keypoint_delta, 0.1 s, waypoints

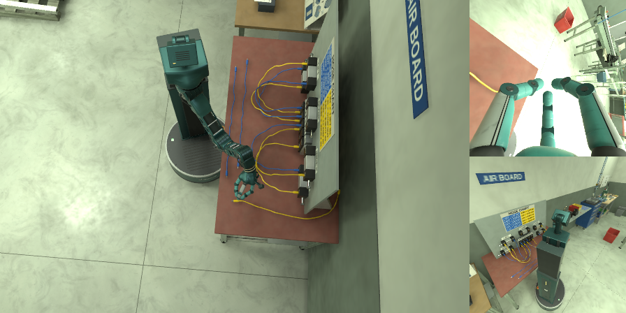R 76 1860 379, -36 61 -71, -91 -40 11, 16, tips 0 -17 153, 14 8 152, -14 8 153. Base. Camera 2122, 3 95 30, 100 -3 0

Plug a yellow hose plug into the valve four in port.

R500530500504503500496499501t500500500i499500500m500500500 B500500501
